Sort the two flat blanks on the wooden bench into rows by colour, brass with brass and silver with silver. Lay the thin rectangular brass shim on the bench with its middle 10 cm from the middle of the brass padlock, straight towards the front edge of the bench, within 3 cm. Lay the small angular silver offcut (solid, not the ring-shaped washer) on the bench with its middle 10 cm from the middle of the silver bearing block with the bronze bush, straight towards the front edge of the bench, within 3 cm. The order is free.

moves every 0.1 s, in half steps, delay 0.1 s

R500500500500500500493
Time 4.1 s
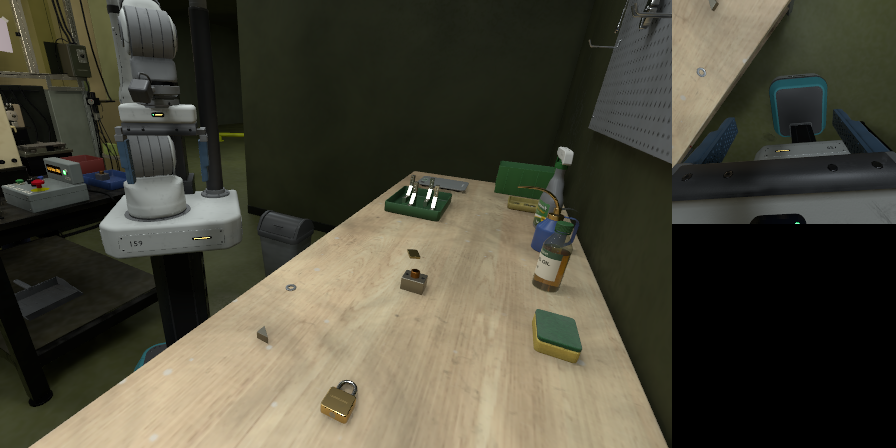C522 R425543398500600500404500471110e379446470

R502500498
R507502495500500500487
R516506491
R525508484500498500493
R536512478
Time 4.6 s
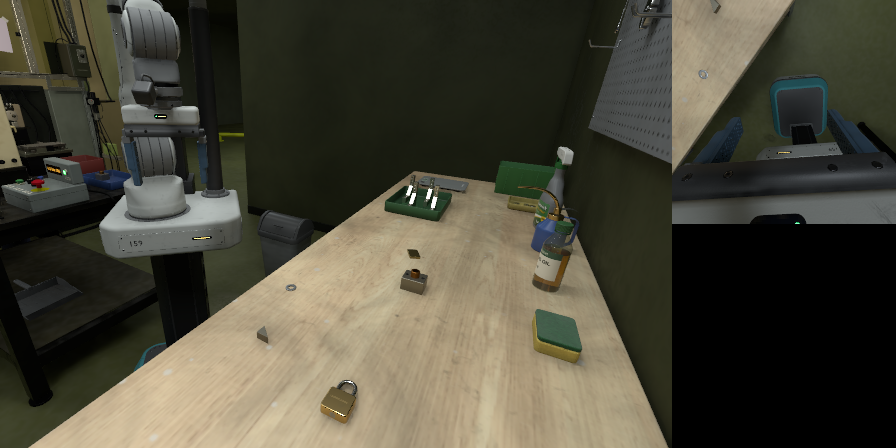C522 R427543397500600500404500471093e380446468

R546516471500498500493
R551520466
R555522463500498500494
R560526460
R562532456500498498493
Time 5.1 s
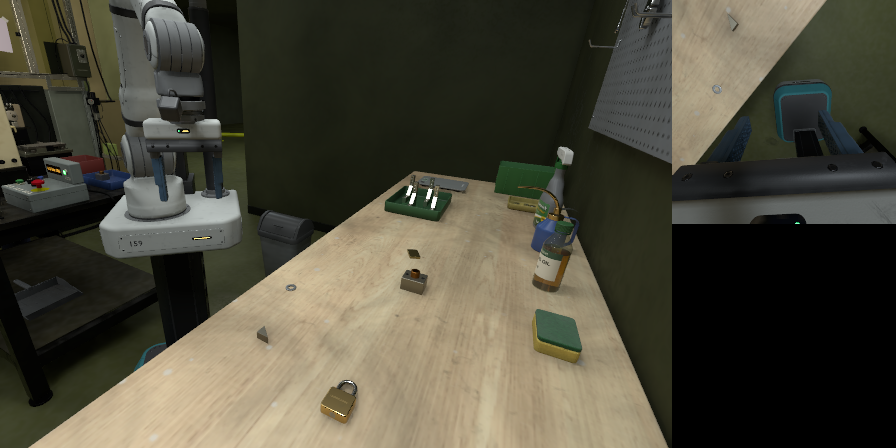C522 R440548389499600501405499469077e388448457

R565540454
R566544457498496500494
R564550458498496500500
R562554460498496500493
R555560463
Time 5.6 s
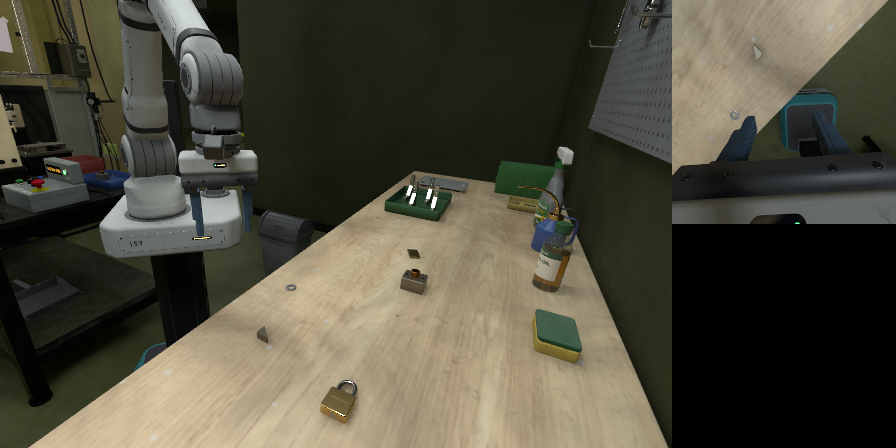C522 R456559378499600501406499467059e402454441

R550564468500498498493
R541564475500498498500
R534564478500498500496
R525560482498498500500
R519558487
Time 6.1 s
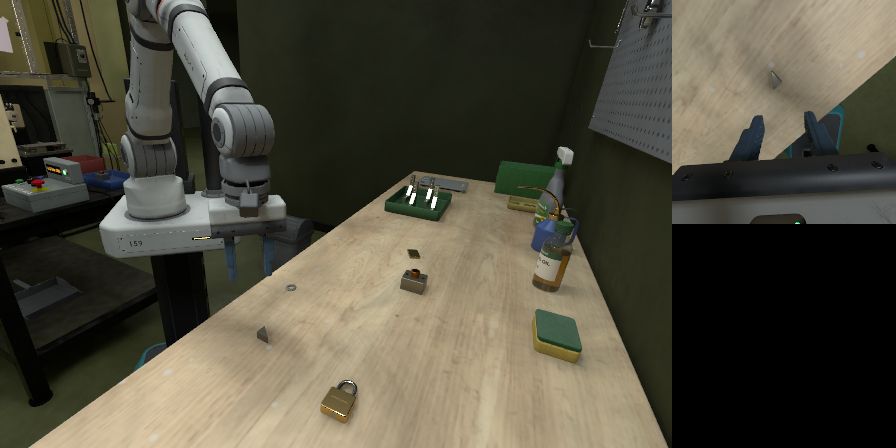C522 R467576370499600501406499465045e415464429

R514550490498498498500
R509544493
R507532495500498500500
R505522497
hold
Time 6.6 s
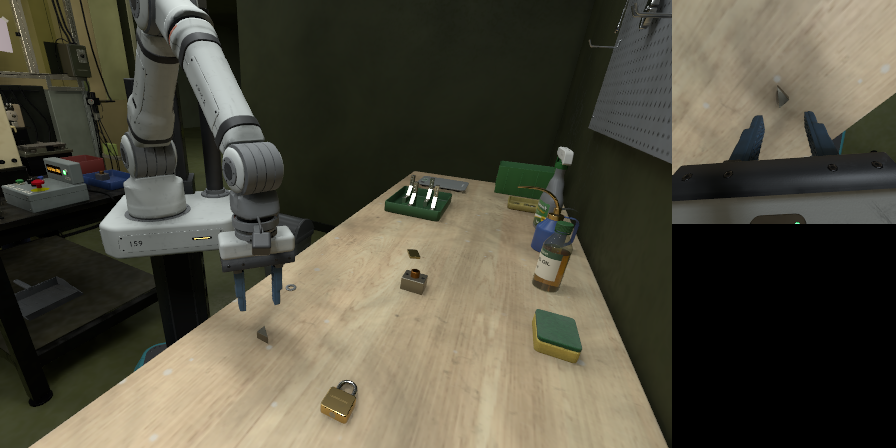C522 R470587368499600500407500464045e421470423

R500504500
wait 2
R500500500500500500497
R500502500
R500506498
R501512496500500500497
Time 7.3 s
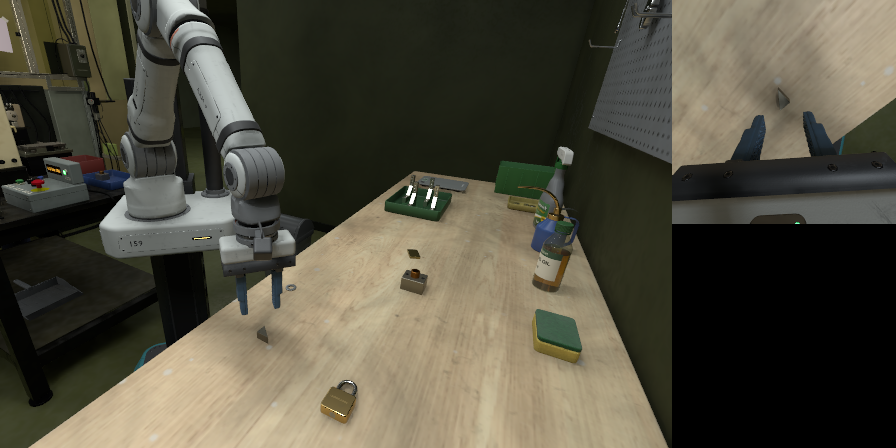C522 R471588368499600500407500464042e422471422

R501518494500502500495
R501522494
R501524494
R503526496500502500500
R501528496
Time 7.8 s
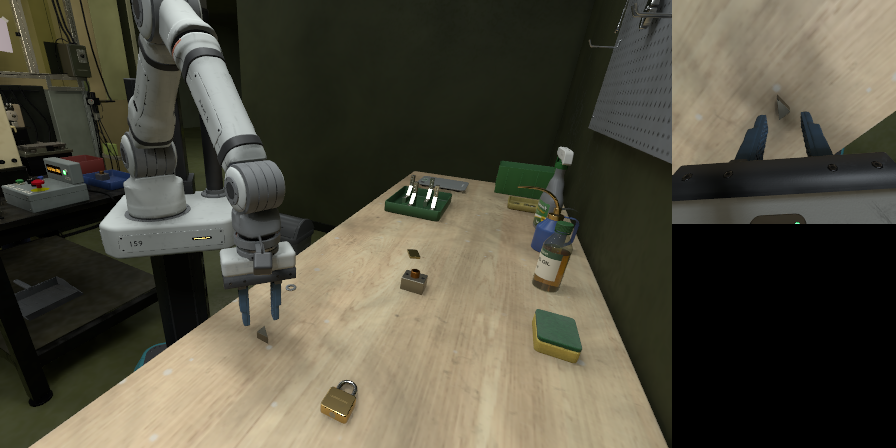C522 R471593366499600500406500465037e423474419

R501526496
R501524496
R500522500
R498522500
R498516500
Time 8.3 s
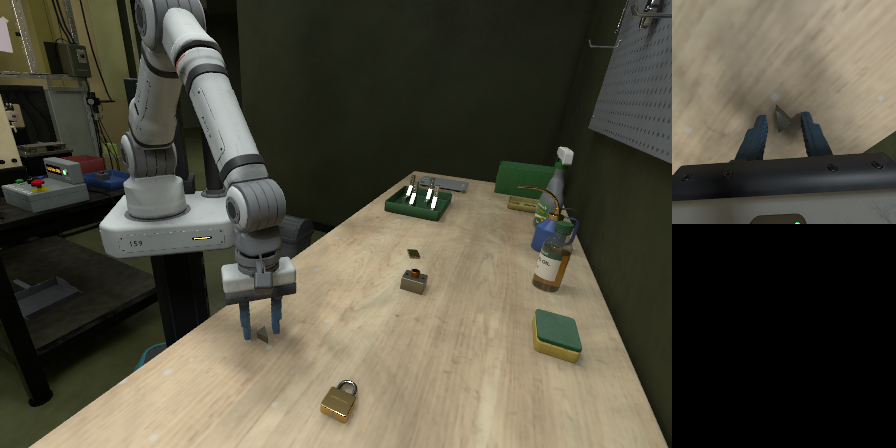C522 R471600366499600501406500465037e426478417

R500510500
hold
hold
hold
R498500500500500500496
hold
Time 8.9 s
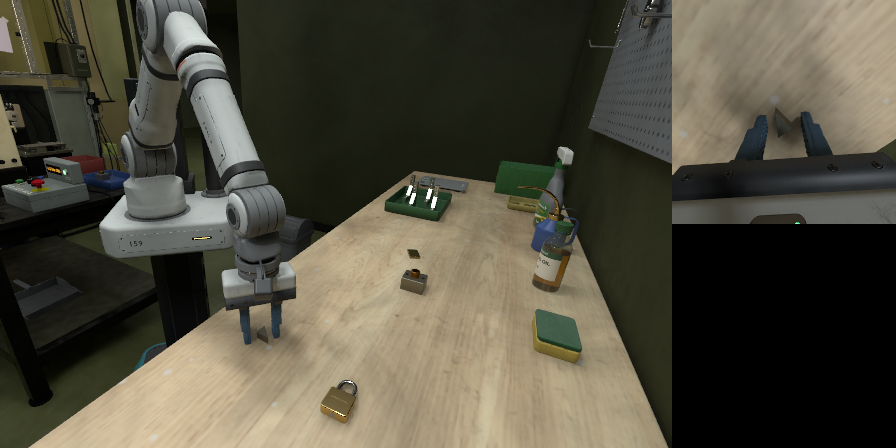C522 R471602366499600500406500465037e426479416

hold
R500500500500500500496
hold
R500500500500500500496
hold
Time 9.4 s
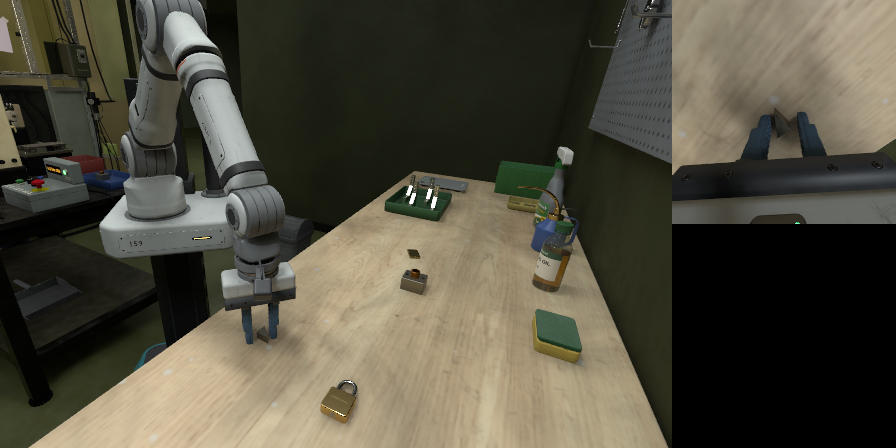C522 R471602366499600500406500465026e426479416

R500500500500500500496
hold
R500500500500500500496
hold
R500500500500500500496
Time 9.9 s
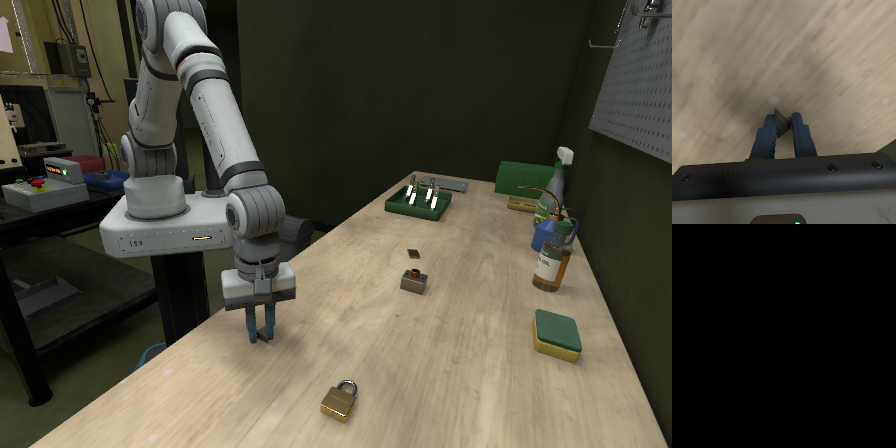C522 R471602366499600500406500465017e426479416

hold
R500500502500500500496
hold
hold
R500500500
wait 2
R500496500
R500492500
R500486500
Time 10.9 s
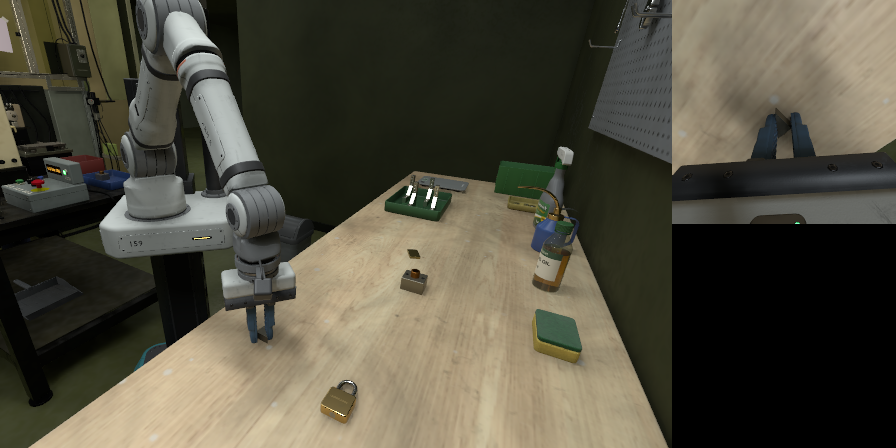C522 R471602366499600501406500465015e426479416

R500480500
R502474502
R503468505
R505464507
R508462510
